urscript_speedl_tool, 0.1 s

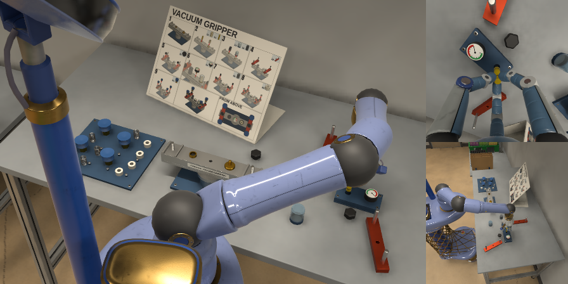R 377 1067 1006, 0 100 0, -99 0 12, 7, tips 0 -10 145, 11 6 146, -11 6 146. Base. Camera 1145, 1 68 73, 100 -1 0

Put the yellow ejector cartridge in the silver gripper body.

speedl(in_tool([0.001, 0.000, -0.010, 0.00, 0.00, 0.00]), a=5)
rq_move(218)
set_thumb([0.000, 0.000, 0.000])
set_index([0.000, 0.000, 0.000])
set_middle([0.000, 0.000, 0.000])
set_base([0.000, 0.000, 0.00])
